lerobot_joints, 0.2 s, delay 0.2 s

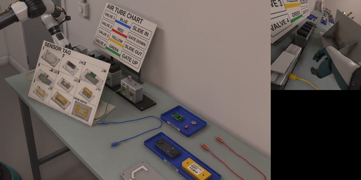R joints -31 123 83 -85 84 -26, 354 -573 967, 11 -18 -98, -83 -55 1, 27, tips 15 25 124, 24 68 126, 6 68 125, -10 40 66, -21 39 60. Torso joints 305. Base. Camera -1374 -918 1858, 84 -2 -54, 0 -100 4
{"j1.pos": -31.3, "j2.pos": 123.1, "j3.pos": 82.6, "j4.pos": -85.2, "j5.pos": 84.3, "j6.pos": -26.1, "grip.pos": 29, "thumb_x.pos": 14.7, "thumb_y.pos": 25.4, "thumb_z.pos": 124.0, "index_x.pos": 23.8, "index_y.pos": 67.9, "index_z.pos": 125.7, "middle_x.pos": 6.5, "middle_y.pos": 67.9, "middle_z.pos": 125.2, "ring_x.pos": -10.0, "ring_y.pos": 40.4, "ring_z.pos": 65.8, "little_x.pos": -21.1, "little_y.pos": 39.5, "little_z.pos": 59.8, "t1.pos": 304.8, "forward.pos": 0.0, "left.pos": 0.0, "turn_left.pos": 0.0}

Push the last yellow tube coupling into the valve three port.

{"j1.pos": -46.2, "j2.pos": 131.8, "j3.pos": 72.4, "j4.pos": -68.9, "j5.pos": 76.8, "j6.pos": -40.7, "grip.pos": 29, "thumb_x.pos": 14.8, "thumb_y.pos": 24.8, "thumb_z.pos": 124.1, "index_x.pos": 23.8, "index_y.pos": 67.9, "index_z.pos": 125.7, "middle_x.pos": 6.6, "middle_y.pos": 68.5, "middle_z.pos": 125.1, "ring_x.pos": -10.0, "ring_y.pos": 40.4, "ring_z.pos": 65.6, "little_x.pos": -21.2, "little_y.pos": 39.5, "little_z.pos": 59.4, "t1.pos": 304.8, "forward.pos": 0.1, "left.pos": 0.0, "turn_left.pos": 0.0}
